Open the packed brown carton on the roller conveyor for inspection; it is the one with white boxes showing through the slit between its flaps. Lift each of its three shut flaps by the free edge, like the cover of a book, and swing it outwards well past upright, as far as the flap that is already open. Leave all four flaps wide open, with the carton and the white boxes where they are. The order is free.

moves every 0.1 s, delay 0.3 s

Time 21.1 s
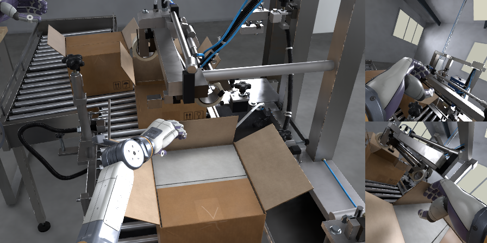C535 R491659456529583548542444571040t515519625i521574625m504575625r488575622l473577609e455649334 L399587511595531502488543411040t515480624i521426625m504426625r488425622l472423609e355663465

R494512535492500505500 L533494491500512509500
R495516530493500504500 L542493490500515511500
R497517522494500503500 L546492488500516512500
R498513513496500502500e502489515 L547492487501517512500
R498502495499500500500e511492494 L547492485501517512500
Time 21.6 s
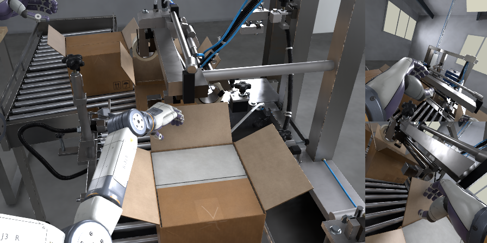C535 R488663474522590537546457578040t515519625i521574625m504575625r488575622l473577609e455642355 L411585507590541488470541414040t515480624i521426625m504426625r488425622l472423609e355657474

R499490477503500499500e513501474 L548493484501517512500
R499481461505500498500e511510457 L549494483501517512500e523469524
R499477452506500497500e509512450 L550495481502517511500e528470519
R500473450506501496500e505513449 L550499479504517510500e530474513
R501472449506501496500e502510450 L551504476505518509500
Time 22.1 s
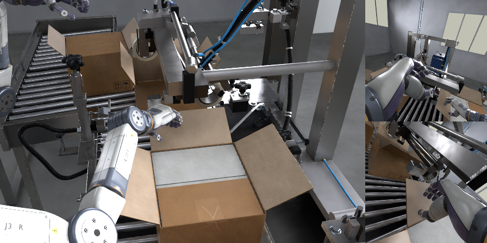C535 R487662469522590537546457578040t515519625i521574625m504575625r488575622l473577609e458641350 L434582499572559464438532428040t515480624i521426625m504426625r488425622l472423609e361642490

R502471451505502497500e503505453 L549511473507517507500
R504470451504502497500 L548516469509517504500
R506470451504503498500 L545522465510516501500
R509472451503503498500 L540527464511515499500
R511475450503503498500 L534532463512513496500
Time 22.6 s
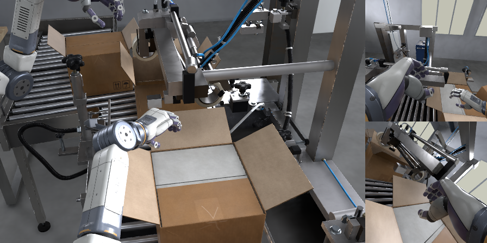C535 R488648445529585545545447572040t515519625i521574625m504575625r488575622l473577609e461644326 L458586487550573453416527453040t515480624i521426625m504426625r488425622l472423609e376632493

R513478450502503498500 L530536463513512494500
R515481449502503499500e500482449 L526539462513511492500
R517483449502503499500e498478449 L523540462514510490500
R519486448502504499500 L520542462514509489500
R519488448501504499500 L518543463513509489500
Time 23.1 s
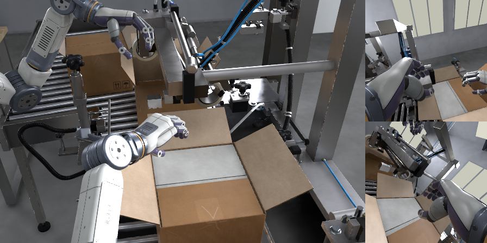C535 R494636420534581547547442566040t515519625i521574625m504575625r488575622l473577609e461639302 L475603468544579458410540481040t515480624i521426625m504426625r488425622l472423609e381640484

R520489449501503499500 L517544464513509489500
R521489448501503499500 L518545464513510489500
R522490448501504499500 L519545464512511489500
R522491449501504499500 L520545466512511490500e495514481
R522492449501503499500 L521546468511513491500e499510485
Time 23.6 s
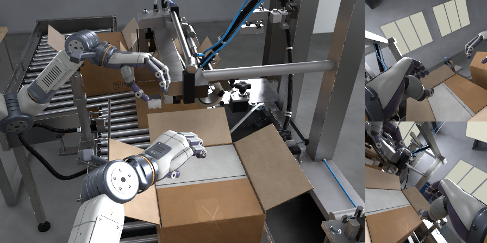C535 R504629394538579547550439562040t515519625i521574625m504575625r488575622l473577609e456626277 L485625450553579469418557507040t515480624i521426625m504426625r488425622l472423609e377652473

R522492449501503500500 L522546470510515492500
R522492449501504500500 L523544477508516494500
R523491449501504499500 L523541483506518497500
R524492448501504499500 L523538491503520501500
R522492451501504499500 L521531496501519503500
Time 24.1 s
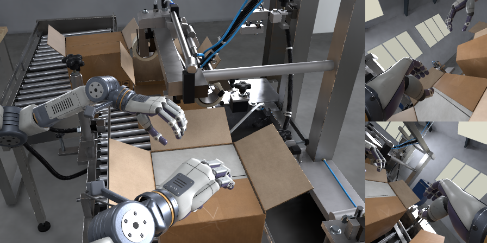C535 R515625368542578546553437558040t515519625i521574625m504575625r488575622l473577609e446606257 L496647434557576470433565536040t515480624i521426625m504426625r488425622l472423609e378656467

R518494460 L517523499500516503500
R512496472 L512515499499512502500
R506498485500501500500 L506507500
L502503501500502501500
R499500500
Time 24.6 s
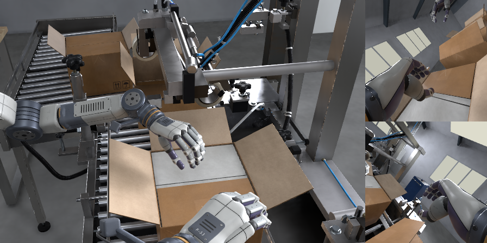C535 R525621346545577545554436554040t515519625i521574625m504575625r488575622l473577609e438584250 L505662431544578456444562555040t515480624i521426625m504426625r488425622l472423609e392649465

hold
R500500500
Le499498504
L500500499e498493513
Le498487520
